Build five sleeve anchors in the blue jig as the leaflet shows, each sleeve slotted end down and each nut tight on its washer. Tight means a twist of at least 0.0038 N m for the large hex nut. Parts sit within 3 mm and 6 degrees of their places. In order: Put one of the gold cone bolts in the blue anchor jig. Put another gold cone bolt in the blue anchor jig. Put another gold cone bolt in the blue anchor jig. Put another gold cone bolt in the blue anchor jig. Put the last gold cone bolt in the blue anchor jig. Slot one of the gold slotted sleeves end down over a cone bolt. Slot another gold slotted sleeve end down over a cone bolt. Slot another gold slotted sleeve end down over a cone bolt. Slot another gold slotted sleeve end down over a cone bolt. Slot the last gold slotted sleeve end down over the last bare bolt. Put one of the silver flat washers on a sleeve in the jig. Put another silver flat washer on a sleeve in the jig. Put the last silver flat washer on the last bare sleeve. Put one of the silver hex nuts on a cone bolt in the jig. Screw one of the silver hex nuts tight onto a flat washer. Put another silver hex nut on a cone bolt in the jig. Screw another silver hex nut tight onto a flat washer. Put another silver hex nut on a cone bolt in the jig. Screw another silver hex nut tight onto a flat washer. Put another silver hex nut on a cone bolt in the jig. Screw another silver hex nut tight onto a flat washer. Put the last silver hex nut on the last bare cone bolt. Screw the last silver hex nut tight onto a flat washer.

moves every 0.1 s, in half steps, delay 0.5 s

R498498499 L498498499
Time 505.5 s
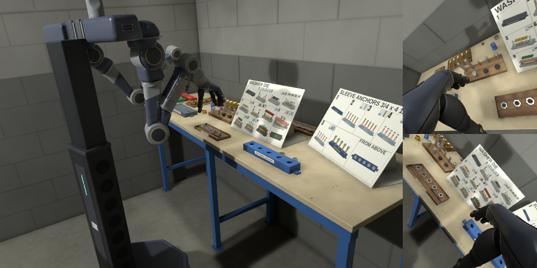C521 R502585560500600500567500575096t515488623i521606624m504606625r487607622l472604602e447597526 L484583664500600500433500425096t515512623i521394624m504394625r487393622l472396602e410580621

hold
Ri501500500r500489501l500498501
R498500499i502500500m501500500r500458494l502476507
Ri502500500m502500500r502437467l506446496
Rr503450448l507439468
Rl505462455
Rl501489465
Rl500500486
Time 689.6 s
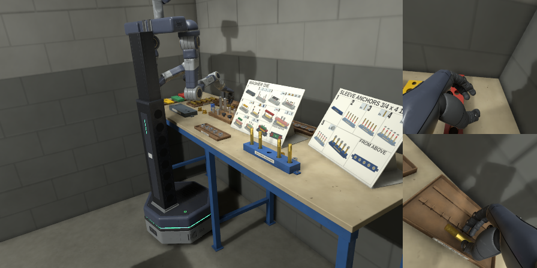C521 R540639771504600494581500558014t515532624i524562626m506561626r490540566l478539560e481597688 L478605845551571549569500428027t515474625i524432626m506433626r490460566l478461559e406597767

R500500500
R502500501500502500500
R502500501500504500500
R502502501500506500500
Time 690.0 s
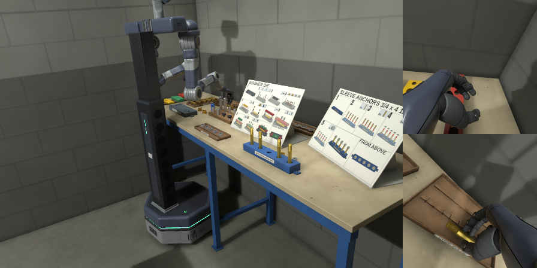C521 R538639770504600494581500558014t515532624i524562626m506561626r490540566l478539560e481597687 L478605845551571549569500428027t515474625i524432626m506433626r490460566l478461559e406597767

R503504503500506500500
R503504503500504500500
R502506501500502500500
R500508500502502500500
R500506500
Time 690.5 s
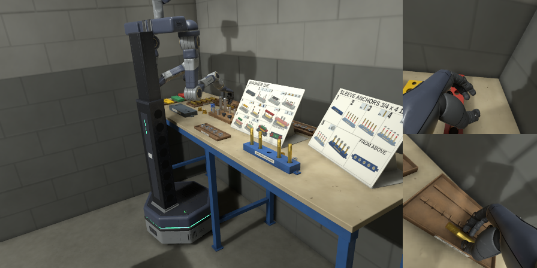C521 R539639770504600494582500557014t515532624i524562626m506561626r490540566l478539560e481597688 L478605845551571549569500428027t515474625i524432626m506433626r490460566l478461559e406597767

R498506499
R498506499
R498506499
hold
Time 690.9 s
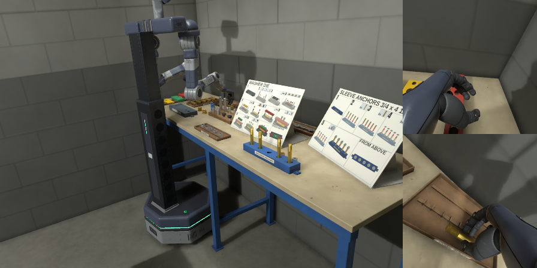C521 R540640771503600494584501554014t515532624i524562626m506561626r490540566l478539560e481597689 L478605846551571549569500428027t515474625i524432626m506433626r490460566l478461559e406597767

R497502497
R497502497
R497502497i499500500
R497504497
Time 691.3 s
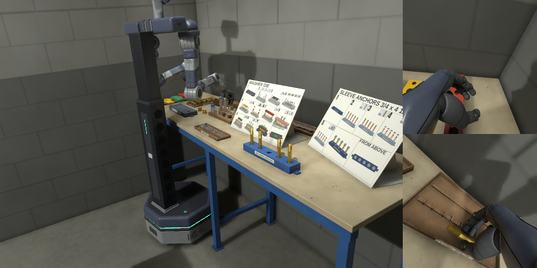C521 R540642771504600495584500553014t515532624i524562626m506561626r490540566l478539560e481597689 L478605845551571549569500428027t515474625i524432626m506433626r490460566l478461559e406597767

R497504497
hold
R499502496
R499504496
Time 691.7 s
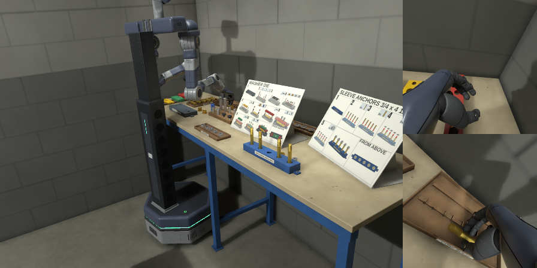C521 R539643771504600495584500554014t515532624i524562626m506562626r490540566l478539560e481597689 L478605845551571549569500428027t515474625i524432626m506433626r490460566l478461559e406597767

hold
Ri501500500
hold
Rt500499501
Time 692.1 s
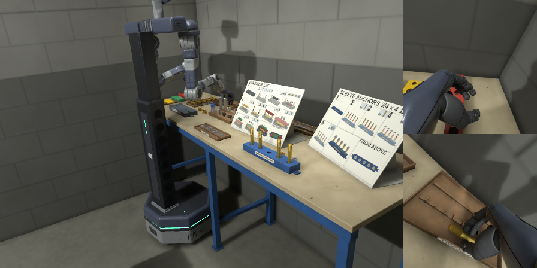C521 R539643771504600495584500554014t515532624i523561625m506562626r490540566l478539560e481597688 L478605845551571549569500428027t515474625i524432626m506433626r490460566l478461559e406597767

hold
hold
Ri500501500
Rt499500500m500495500
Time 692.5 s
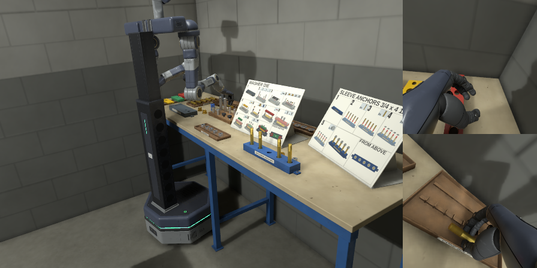C521 R539643771504600495584500554013t515533624i523561625m506562626r490540566l478539560e481597688 L478605846551571549569500428027t515474625i524432626m506433626r490460566l478461559e406597767

hold
Rt500502499m500499499
Rt500507498i499498500m500498498r500500499l500500499
Rt501513496i499495499m500495497r500500497l501500497
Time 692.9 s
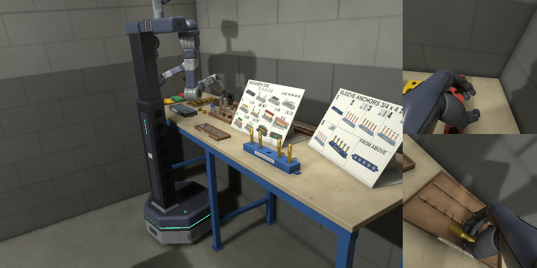C521 R539643771504600495584500554013t515533625i524561625m506562626r490540566l478539560e481597688 L478605845551571549569500428027t515474625i524432626m506433626r490460566l478461559e406597767

Rt501515495i499494498m500493497
Rr500500497l501501497
Ri499493498r500500497l501500497
R500500498t501513496
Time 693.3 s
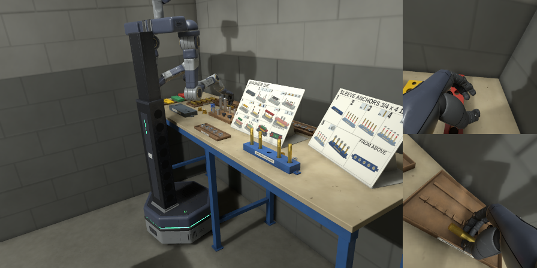C521 R539643771504600495584500554012t515533624i524561625m506560626r490540566l478539560e481597688 L478605846551571549569500428027t515474625i524432626m506433626r490460566l478461559e406597767

R500498498r500500497l500500498
R500496498
R500492498r500501497l500500498
R498486499
R498482499i499494498r500501498l500501498
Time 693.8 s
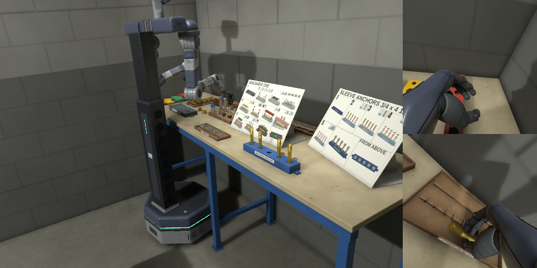C521 R539644771504600495584500554010t515535624i524561625m507560625r490540562l479540556e481597688 L478605846551571549569500428027t515474625i524432626m506433626r490460566l478461559e406597767

R498480500
R498478500
R500480500r499501499l500501499
R500482500
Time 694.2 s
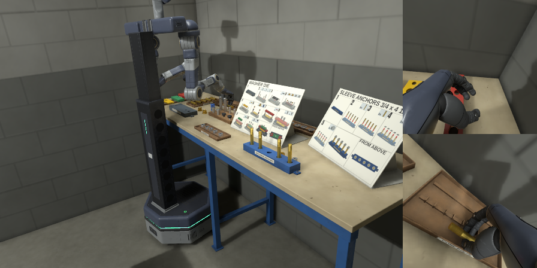C521 R539643771504600494584500554010t515535624i524560625m507560625r490540559l479540554e481597688 L478605846551571549569500428027t515474625i524432626m506433626r490460566l478461559e406597767

R500486498
R498490499r500502499
hold
hold
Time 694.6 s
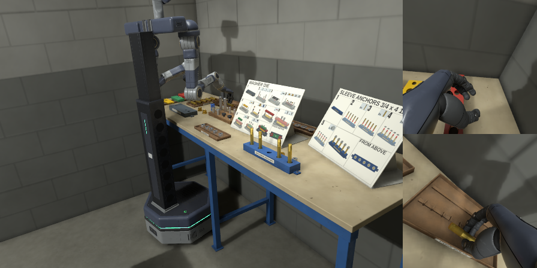C521 R539639771504600494584500554010t515535624i524560625m507560625r490541557l479541552e481597688 L478605845551571549569500428027t515474625i524432626m506433626r490460566l478461559e406597767

hold
R501490498500502500500
R501480496502504500500
R503468493506508499500
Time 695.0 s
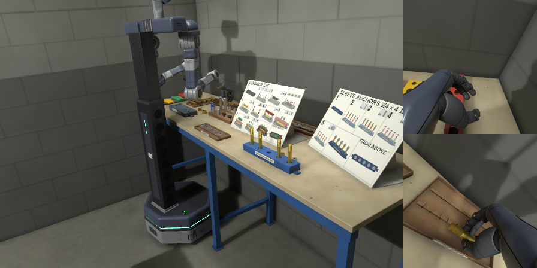C521 R539637771504600495584500553010t515535624i524560625m507560625r490542556l478541551e481597689 L478605846551571549569500428027t515474625i524432626m506433626r490460566l478461559e406597767

R504458491508510498500
R507448488508514498500
R511442485510516498500
R513444485512518497500
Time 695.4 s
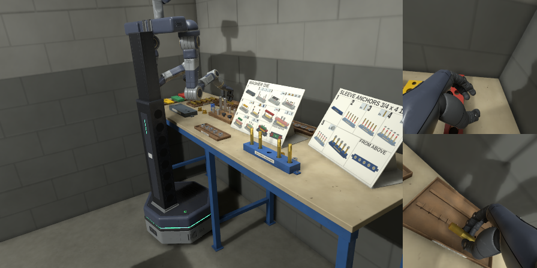C521 R539634771504600495585500552010t515535624i524560625m507560625r490543556l478541551e481597689 L478605846551571549569500428027t515474625i524432626m506433626r490460566l478461559e406597767

R514454480514520497500
R515464478516524498500
R517474477516526498500
R519480477516526496500
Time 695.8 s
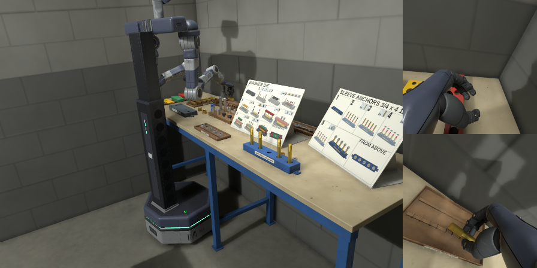C521 R541625769505600501589496545010t515535624i524560625m507560625r490543556l478541551e481597689 L478605845551571549569500428027t515474625i524432626m506433626r490460566l478461559e406597766

R519482475518526496500
R519484475518528496500
R519486475518528498500
R519486475518528498500
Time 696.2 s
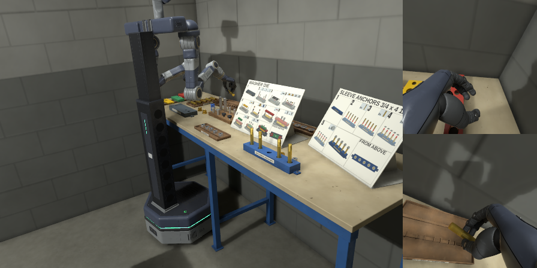C521 R544616765507599511595490528010t515535624i524560625m507560625r490543556l478541551e481597687 L478605845551571549569500428027t515474625i524432626m506433626r490460566l478461559e406597767

R521484475518528496500
R519484475519526495500
R519484475518526496500
R519484475518528496500t502513496m499492497
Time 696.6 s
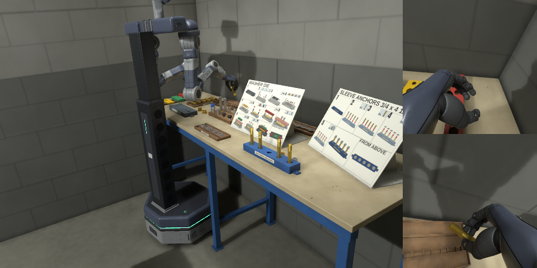C521 R550612760514596523599485503010t515535624i524560625m507560625r490543556l478541551e479597683 L478605845551571549569500428027t515474625i524432626m506433626r490460566l478461559e406597767

R519484475518528496500
R517486476518528498500
R517486476518528498500
R517486476518528496500
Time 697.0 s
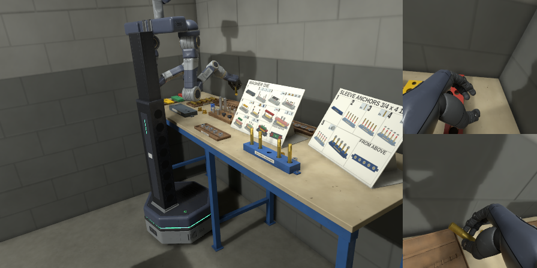C521 R554609755522592532597483483010t515535624i524560625m507560625r490543556l478541551e478597681 L478605845551571549569500428027t515474625i524432626m506433626r490460566l478461559e406597767

R517486477518526496500
R517486477518526496500
R519486477520528497500
R517486477520528497500
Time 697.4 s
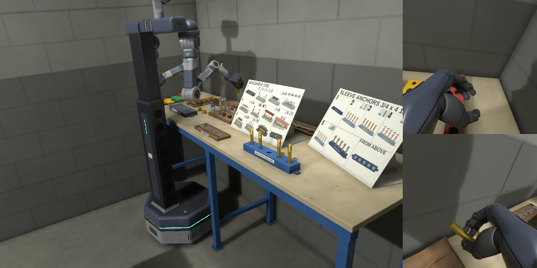C521 R559606750531587539590485460010t516534624i524560625m506559625r490543556l478541551e478596680 L478605845551571549569500428027t515474625i524432626m506433626r490460566l478461559e406597767

R517484477518526496500
R516486480514524497500
R510490483512520499500
R507492488510514498500
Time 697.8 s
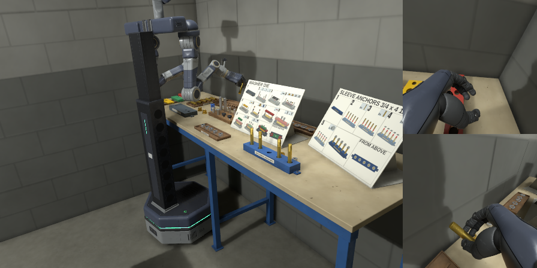C521 R564603746542580543580490440010t516534624i524560625m506559625r490543556l478541551e478596681 L478605845551571549569500428027t515474625i524432626m506433626r490460566l478461559e406597767

R504492493506510499500
R501496496
hold
hold
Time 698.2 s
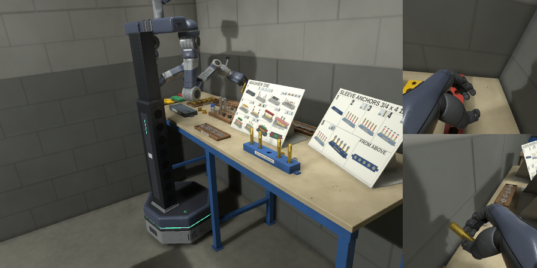C521 R568600741553573543566497425010t516534624i524560625m506559625r490543556l478541551e478597683 L478605845551571549569500428027t515474625i524432626m506433626r490460566l478461559e406597767

hold
B501504498
R498498499502500500500 B503513491
B505527482
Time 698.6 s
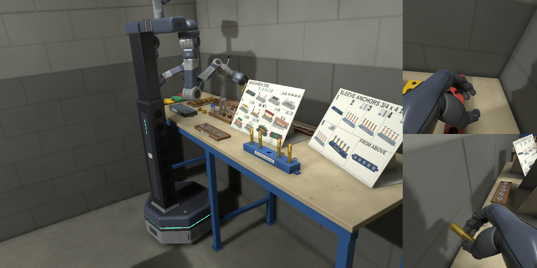C521 R569599740556571543561499421010t516534624i524560625m506559625r490543556l478541551e479597685 L478605845551571549569500428027t515474625i524432626m506433626r490460566l478461559e406597767

B507539474
B509548468
B510554464
B511556463
B510552464
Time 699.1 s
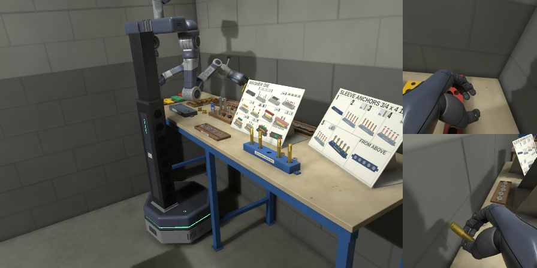C521 R569600739556571543561500420010t516534624i524560625m506559625r490543556l478541551e477597686 L479605846551571549569501427027t515474625i524432626m506433626r490460566l478461559e405597769

B509545468
B507536475
B504524484
B501510493
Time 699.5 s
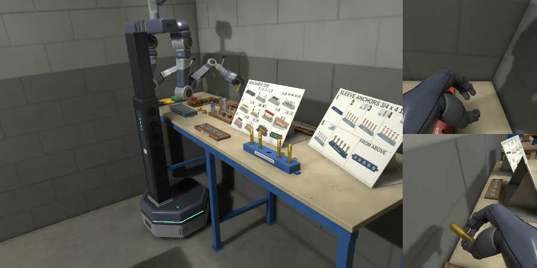C521 R558599747561571536552500414010t516534624i524560625m506559625r490543556l478541551e460597705 L480605863556571543560500420027t515474625i524432626m506433626r490460566l478461559e399597796

hold
hold
hold
Rt500513496m499494497
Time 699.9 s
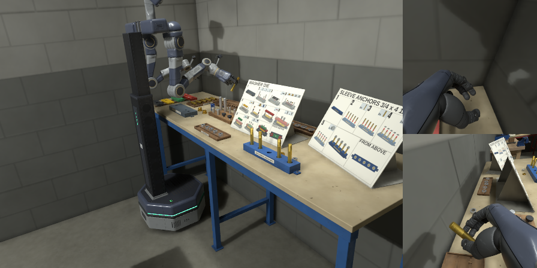C521 R552599752563571531544500410010t516534624i524560625m506559625r490543556l478541551e452597715 L484606874560571538553500415027t515474625i524432626m506433626r490460566l478461559e397597811

hold
hold
hold
hold
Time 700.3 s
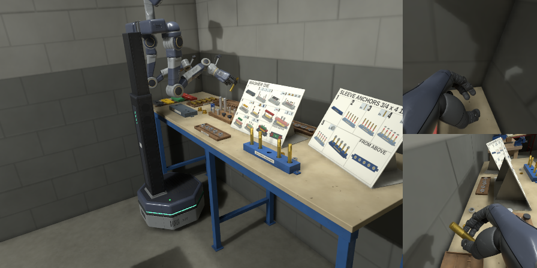C521 R551599751564571530543500410010t516534624i524560625m506559625r490543556l478541551e450597717 L484605874560571537552500415027t515474625i524432626m506433626r490460566l478461559e397597813

hold
L501500496500504502500
L504502491501508506500
L508504484502514510500
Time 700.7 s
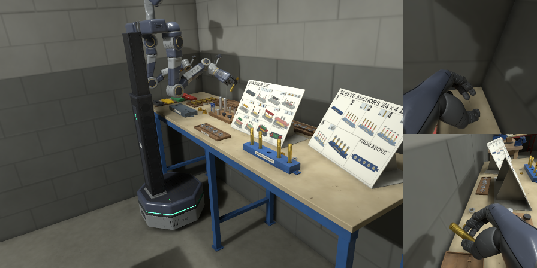C521 R551599752564571530543500410010t515534624i524560625m505560625r490543556l478541551e450597717 L484605875560571537552500415027t515474625i524432626m506433626r490460566l478461559e397597813

L513504478503520512500
L518506471504524516500
L521508466505528519500
L523508466505530519500
